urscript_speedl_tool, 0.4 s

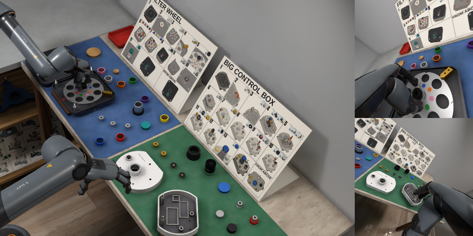R -115 1107 811, 0 100 0, 94 0 35, 96, tips 17 -13 122, 29 106 123, 6 107 125, -18 107 121. L -260 1257 1394, 1 100 -1, -25 0 -97, 21, tips 17 -20 124, 26 -72 125, 6 -44 75, -13 -40 67. Base. Camera 2180, 6 71 70, 100 -8 0

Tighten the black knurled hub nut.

speedl(in_tool([0.000, 0.000, 0.000, 0.00, 0.00, 0.00]), a=5) # right
rq_move(0) # right
set_thumb([0.000, 0.000, 0.000]) # right
set_index([0.000, 0.000, 0.000]) # right
set_middle([0.000, 0.000, 0.000]) # right
set_ring([0.000, 0.000, 0.000]) # right
speedl(in_tool([0.000, 0.000, 0.000, 0.00, 0.00, 0.00]), a=5) # left
rq_move(227) # left
set_thumb([0.000, -0.014, 0.000]) # left
set_index([0.001, 0.018, 0.000]) # left
set_middle([0.000, 0.000, 0.000]) # left
set_ring([0.000, 0.000, 0.000]) # left
set_base([0.000, 0.000, 0.000])
